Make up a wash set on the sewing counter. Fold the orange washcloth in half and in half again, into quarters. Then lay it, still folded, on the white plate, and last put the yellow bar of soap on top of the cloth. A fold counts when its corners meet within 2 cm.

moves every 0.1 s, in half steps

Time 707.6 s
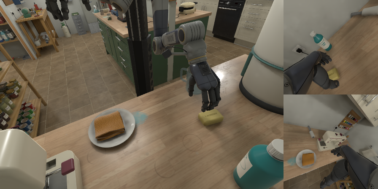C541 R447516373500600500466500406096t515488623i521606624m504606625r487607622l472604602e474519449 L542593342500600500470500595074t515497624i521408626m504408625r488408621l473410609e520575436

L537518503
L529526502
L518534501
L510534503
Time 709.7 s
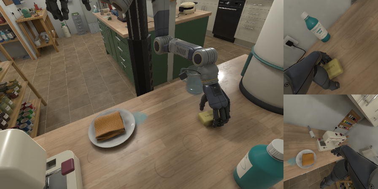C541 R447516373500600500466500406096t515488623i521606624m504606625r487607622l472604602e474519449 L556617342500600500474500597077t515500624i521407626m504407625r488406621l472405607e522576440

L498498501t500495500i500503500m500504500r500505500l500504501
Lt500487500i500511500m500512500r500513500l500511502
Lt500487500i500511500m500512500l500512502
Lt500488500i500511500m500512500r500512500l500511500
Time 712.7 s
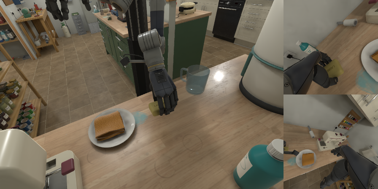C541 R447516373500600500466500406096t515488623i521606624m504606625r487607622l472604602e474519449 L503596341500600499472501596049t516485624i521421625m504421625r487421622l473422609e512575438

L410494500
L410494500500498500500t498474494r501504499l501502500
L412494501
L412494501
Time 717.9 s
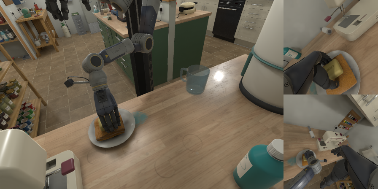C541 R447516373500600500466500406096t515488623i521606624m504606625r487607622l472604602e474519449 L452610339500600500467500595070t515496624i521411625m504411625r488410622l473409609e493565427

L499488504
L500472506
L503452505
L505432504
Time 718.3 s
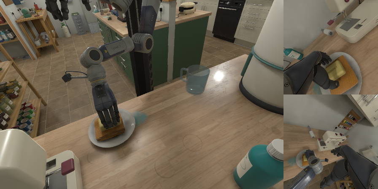C541 R447516373500600500466500406096t515488623i521606624m504606625r487607622l472604602e474519449 L452603340499600499467500595070t515496624i521411625m504411625r488410622l473408608e493565427

L523426507500502500500
L545436509
L566454511501502498500
L578468513501504498500
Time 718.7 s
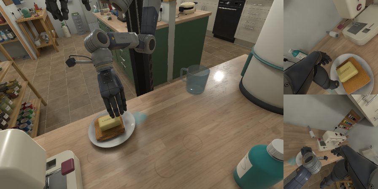C541 R447516373500600500466500406096t515488623i521606624m504606625r487607622l472604602e474519449 L463591341500600499469501595070t515496624i521411625m504411625r488410622l473408608e497567427

L581476514
L581476514502502499500
L581476514502504499500
L580478512
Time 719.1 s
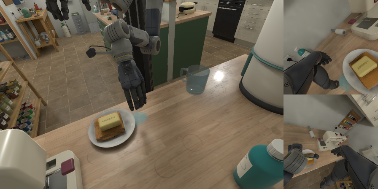C541 R447516373500600500466500406096t515488623i521606624m504606625r487607622l472604602e474519449 L481586344500600500472500596070t515496624i521411625m504411625r488410622l473408608e504571431

L581480514500502500500
L581478514500502500500
L578480513500504500500
L572482511
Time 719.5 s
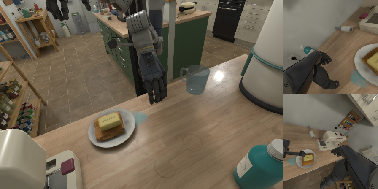C541 R447516373500600500466500406096t515488623i521606624m504606625r487607622l472604602e474519449 L499582346500600500474500597070t515496624i521411625m504411625r488410622l473408608e509573434

L562484510501502498500
L550486509
L531490507
L511494505
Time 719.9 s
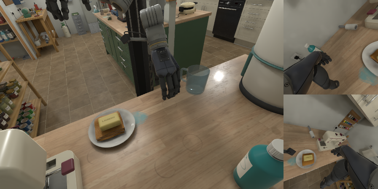C541 R447516373500600500466500406096t515488623i521606624m504606625r487607622l472604602e474519449 L508579347500600501474500597070t515496624i521411625m504411625r488410622l473408608e512574434

hold
L499498502
hold
hold
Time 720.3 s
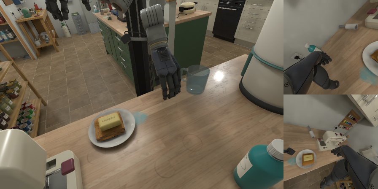C541 R447516373500600500466500406096t515488623i521606624m504606625r487607622l472604602e474519449 L509579347500600501474500597070t515496624i521411625m504411625r488410622l473408608e512574434

hold
hold
hold
hold
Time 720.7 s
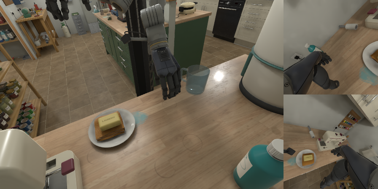C541 R447516373500600500466500406096t515488623i521606624m504606625r487607622l472604602e474519449 L509579347500600501474500597070t515496624i521411625m504411625r488410622l473408608e512574434

done
